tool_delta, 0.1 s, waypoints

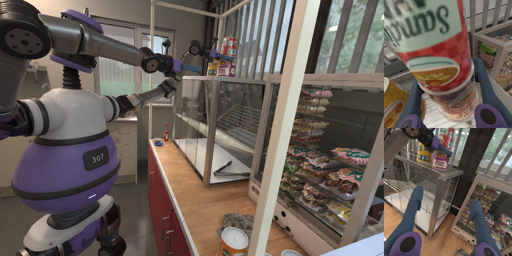R -16 -48 821, 68 5 73, 73 0 -68, 100. L 203 -135 1139, 96 24 15, 15 0 -99, 100. Camera 1427, 2 25 97, 100 -8 0

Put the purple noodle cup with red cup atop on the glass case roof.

R501500501500499500500 L501500490500500500500
